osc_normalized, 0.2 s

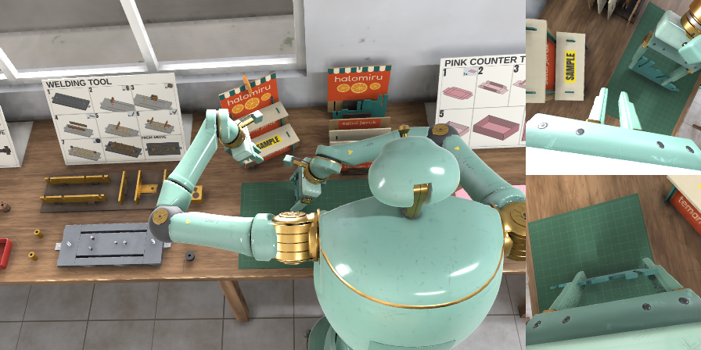R 354 248 76, 0 48 -88, 100 0 0, 94. L 426 350 183, 11 -40 -91, -97 -25 0, 20. Base. Camera -429 197 1507, 51 9 -86, 1 -100 -10

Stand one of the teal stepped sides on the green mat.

[0.009, 0.006, -0.013, 0.000, 0.000, 0.000, -0.68, 0.000, 0.000, 0.000, 0.000, 0.000, 0.000, 0.64, 0.000, 0.000, 0.000]
